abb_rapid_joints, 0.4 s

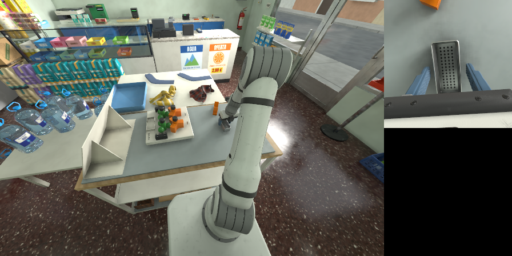R joints 24 32 110 13 26 -38, 567 -197 46, 22 1 -98, 5 -100 0, 66. Torso joints 509. Base. Camera 2 136 678, 66 -12 -74, -18 -98 0
MoveAbsJ [23.6,32.5,110.4,12.6,26.5,-37.5], vmax, fine, tool0;
g_MoveTo 65.5;
Set_torso [508.9];
Set_base [0.0,0.0,0.0];

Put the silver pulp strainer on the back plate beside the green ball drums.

MoveAbsJ [23.6,33.0,110.6,13.5,25.4,-38.4], vmax, fine, tool0;
g_MoveTo 31.5;
